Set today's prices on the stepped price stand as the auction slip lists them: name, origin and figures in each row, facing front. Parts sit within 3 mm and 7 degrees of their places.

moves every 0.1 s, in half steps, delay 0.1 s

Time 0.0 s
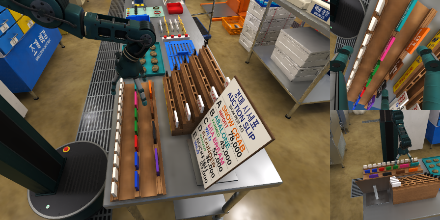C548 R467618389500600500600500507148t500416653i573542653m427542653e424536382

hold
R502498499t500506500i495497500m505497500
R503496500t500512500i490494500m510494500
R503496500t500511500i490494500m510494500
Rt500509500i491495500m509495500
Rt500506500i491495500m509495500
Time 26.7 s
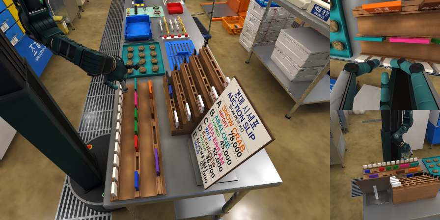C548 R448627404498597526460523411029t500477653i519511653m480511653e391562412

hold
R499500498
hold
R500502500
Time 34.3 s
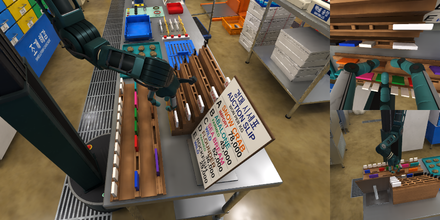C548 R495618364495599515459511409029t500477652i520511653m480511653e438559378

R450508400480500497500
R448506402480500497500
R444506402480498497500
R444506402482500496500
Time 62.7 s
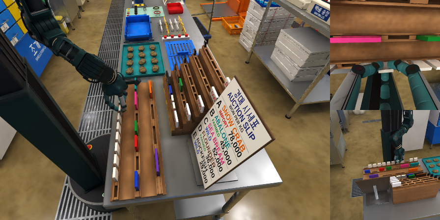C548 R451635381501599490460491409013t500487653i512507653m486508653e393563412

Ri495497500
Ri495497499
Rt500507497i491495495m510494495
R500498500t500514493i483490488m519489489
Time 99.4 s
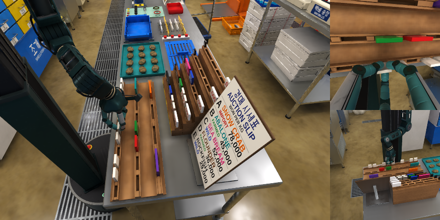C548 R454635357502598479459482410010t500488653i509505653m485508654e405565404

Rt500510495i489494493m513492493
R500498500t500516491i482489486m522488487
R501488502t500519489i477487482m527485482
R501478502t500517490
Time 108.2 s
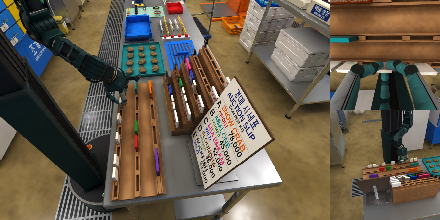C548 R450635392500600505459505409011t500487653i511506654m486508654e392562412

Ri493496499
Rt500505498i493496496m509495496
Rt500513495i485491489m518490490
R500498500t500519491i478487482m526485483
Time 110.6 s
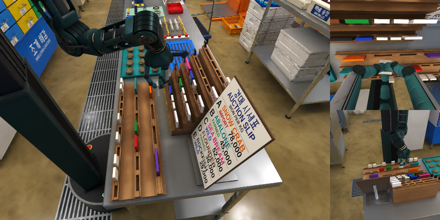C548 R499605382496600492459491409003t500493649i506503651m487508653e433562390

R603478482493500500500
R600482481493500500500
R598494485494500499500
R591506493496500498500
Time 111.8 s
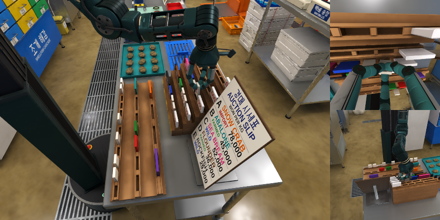C548 R531605378496599486460485410003t500493649i506503651m487508653e463546386

R496504495500496500500
R497510500
R496510505
R497508510503500500500
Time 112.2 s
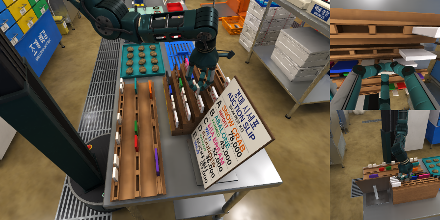C548 R531606378496599486461485409003t500493649i506503651m487508653e462547385

R500506503510500500500
R500510493518500501500
R499514486525500504500
R500516483528500504500
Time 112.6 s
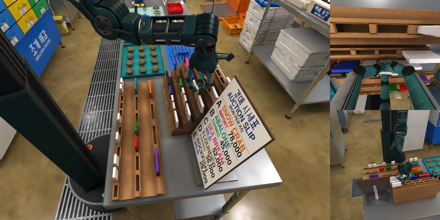C548 R531608378495600497461496408003t500493649i506503651m487508653e464545382

R499512488
R498504497506500501500
hold
R497500500500500500500
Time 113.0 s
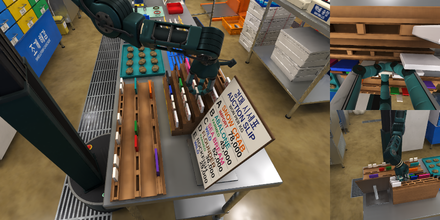C548 R531610377494600505462502408003t500493649i506503651m486508653e466542379

hold
Ri480488484m526485482
Rt500507496i486492489m520488487
Rt500496500i500500497m508496495
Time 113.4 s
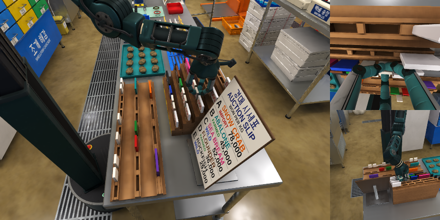C548 R531610377494600505462503408003t500493649i506503651m486508653e466542379

Rt500489503i510506501m498501499
Rt500488503i511506502m497502499
R500500500t500489504i511507503
Rt500495501i509505502
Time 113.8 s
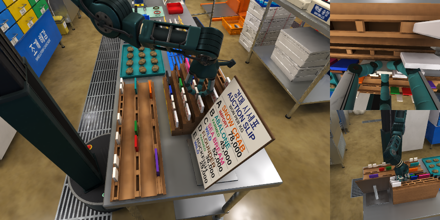C548 R530610377494600505461502408019t500482652i514508652m484509652e466542379

Rt500499500
R504496499i505503501
R504480499t500501500
R502462499
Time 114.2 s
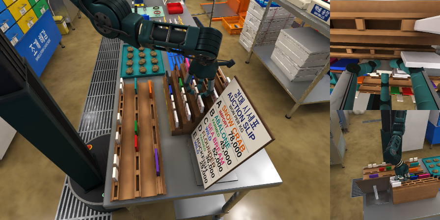C548 R530609377494600505461502408024t500480652i519511653m483510652e465543379

R497448502i501501500
R484452512498500501500t500497500i501500499m497502500
R461478528496500501500i499500499
R437506543494500499500t500497500
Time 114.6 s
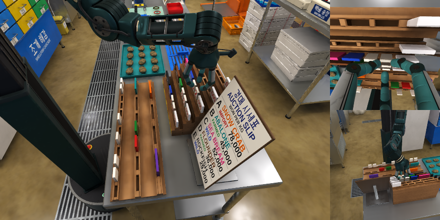C548 R527600379494600504461501408028t500479653i520512652m481511652e461547381

R420526553493500498500
R414530555490500497500
R413532554490500497500
R413532554490500497500
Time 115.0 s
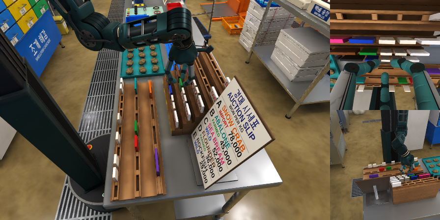C548 R510606390497600497461496408030t500477653i520512652m480511652e442559390

R412534556488500497500
R413536561488500497500
R412536562489502498500
R410536560490502497500
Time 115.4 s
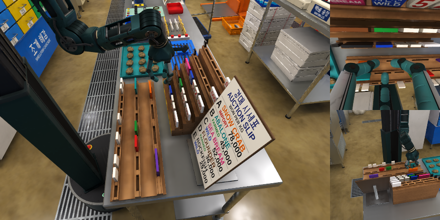C548 R492613402499599489460489409030t500477653i520512652m480511652e420565397

R412536562489500495500
R413534564490500497500
R416532561493500498500
R422532557493500498500
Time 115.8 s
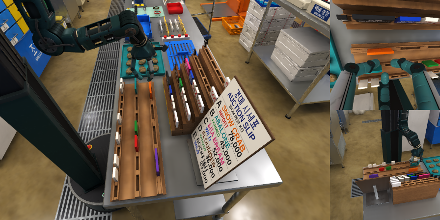C548 R473620415501598482460484410030t500477653i520512652m480511652e401565396

R442534540
R466534522499500498500
R486522508
hold
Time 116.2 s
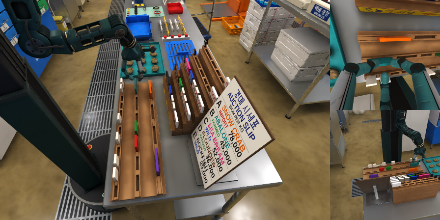C548 R465626421503598479460482410030t500477653i520512652m480511652e395564392

hold
hold
R498518501
R497534500
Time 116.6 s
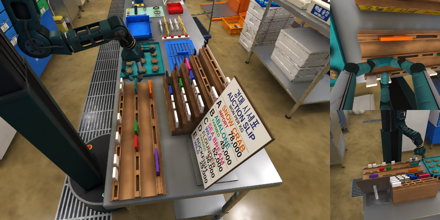C548 R465627421503598479459482410030t500477653i520512652m480511652e395564392

R496540501
R498536501t500503500i498499500m502499500
R498524501t500505500i496498500m504498500
R500512500t500505500
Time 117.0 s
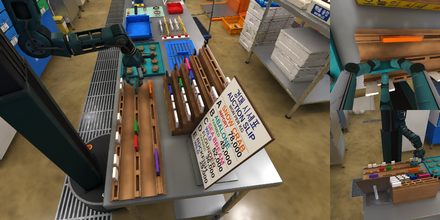C548 R464635421502598479460482410026t500480653i519511652m481511652e396564392

Rt500505500i496498500m504498500
Rt500505500i496498500m504498500
Rt500505500i496498500m504498500
Rt500505500i496498500m504498500
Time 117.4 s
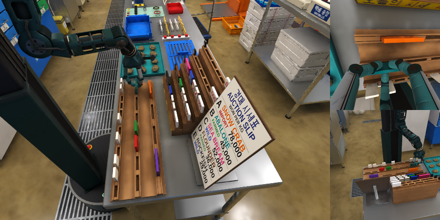C548 R464635421503598479460482410015t500486653i514508652m486508653e396564392

Rt500506500i496497500m504497500
Rt500500499i496497500m500500499
Rt500499499i495497500m500500499
Ri495497499
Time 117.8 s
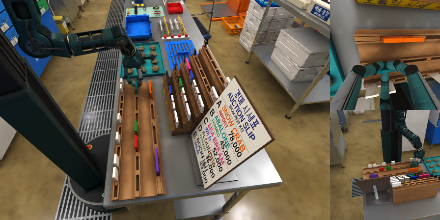C548 R464635421503598479460482410011t500487653i511506653m485508653e396564392

Ri495497500
R500498500i494497499
R498490501t500506497i491495494m509495495
R497482500t500513493i483490487m518489489
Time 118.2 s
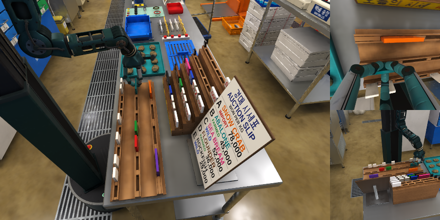C548 R464634421503598479460482410008t500488652i507504653m485509653e395564392

R500484500t500518490i477487481m525485483
Ri479488483
hold
R500500500
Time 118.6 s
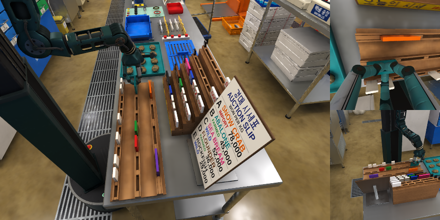C548 R464633421503598479460482410003t500493650i505503651m486508652e395564392

R500496500
R500478500
R502454499
R515430497501500502500
R533414498502500503500
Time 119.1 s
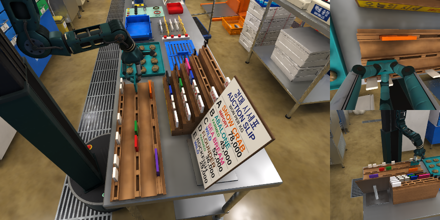C548 R464626421503598480460482410003t500493650i505503651m486508652e395564392

R562416500502500503500
R586430502502500503500
R600446501502500503500
R606454502504500505500
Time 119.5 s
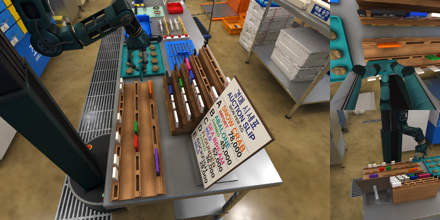C548 R478610421501598482460484410003t500493650i505503651m486508652e412565398

R606454499504500505500
R605452498505500504500
R605454498504500502500
R606458497504500502500
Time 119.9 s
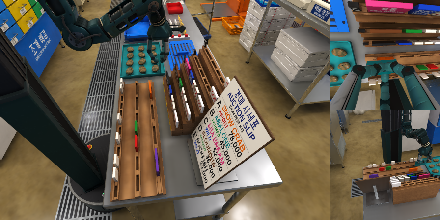C548 R500601421498599485461486409003t500493650i505503651m486508652e436561402

R609460497504500502500
R606464497504500502500
R603478502
R595494505503500500500
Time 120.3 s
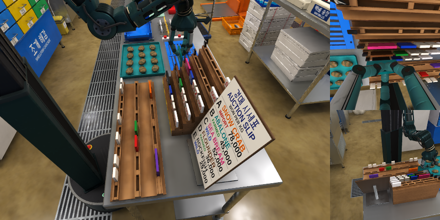C548 R523593420496599488461487409003t500493650i505503651m486508652e458551404

R573508509
R549512509
R525510507
hold
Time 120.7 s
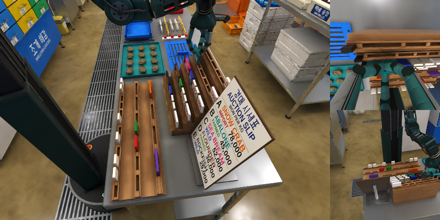C548 R537594422495599488461487409003t500493650i505503651m486508652e468543405

hold
hold
R501504502503498498500
R504508502505498496500
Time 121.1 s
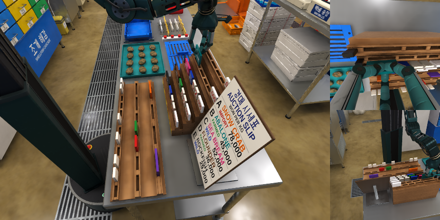C548 R537594422496599489461488409003t500493650i505503651m486508652e467543404

R503514500503498498500
R499518498
R498514494
R500506490
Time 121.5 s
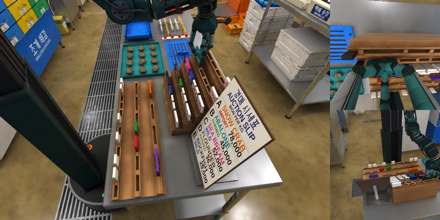C548 R537598422497600491462490408003t500493650i505503651m486508652e467544404

R500506493497500500500
R498510501490500500500
R499514508486500498500
R500514510486500498500
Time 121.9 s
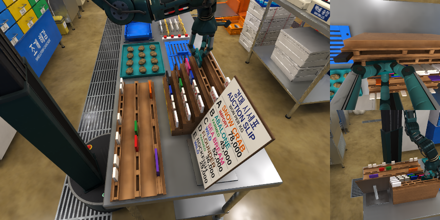C548 R537599421497599486462486409003t500493649i505503651m486508652e467544405

R499508506492500499500
R500502503
hold
hold
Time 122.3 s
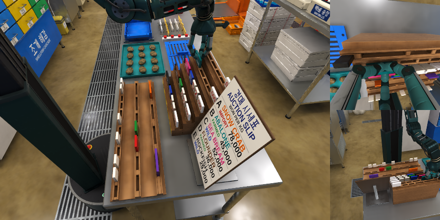C548 R537601422498598481462482409003t500493649i505503651m486508652e466544407

Rt500510493i482490486m521488486
Rt500502498i493496494m512493493
Rt500492502i506504500m501499499
Rt500489503i511506502m497502501
Rt500489503i512507502
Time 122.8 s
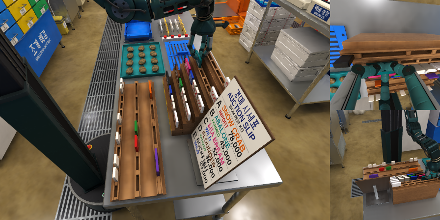C548 R537601422498598482462482409008t500489650i507504650m486508652e466544407

Rt500492502i511506502
Rt500494502i504502501
hold
R502488503i498499500
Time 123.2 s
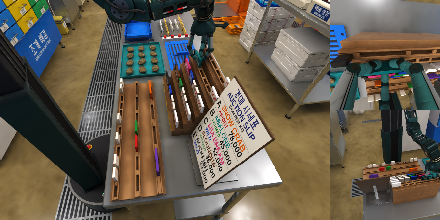C548 R537601422498598482462482409023t500481652i518511653m483510653e466544406

R502470503
R497454500
R487448492t500501500
R471466477t500499499i503502500m497502500
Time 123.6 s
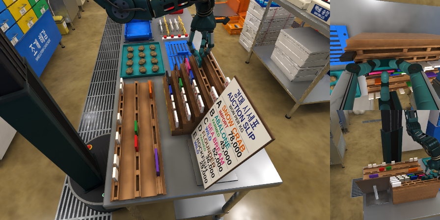C548 R537594422498598482462482409024t500478653i517510653m483510653e466545406

R455496459
R439522440
R431532429
R427538424500502500500
